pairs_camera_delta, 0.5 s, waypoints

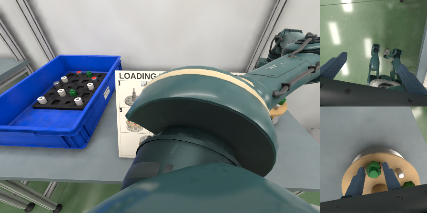R 472 -96 658, 0 74 67, 91 28 -31, 38. L -376 180 -98, 0 74 67, 31 -64 71, 110. Base. Head -72 42. Camera 476, 0 -74 -67

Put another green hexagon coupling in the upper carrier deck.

R: position x=-5 y=-24 z=-20 rotation rx=+0.0 ry=-0.3 rz=-0.3 | base forward=+0 left=+0 turn_left=+0.0 | head pan=+0.1 tilt=+0.0
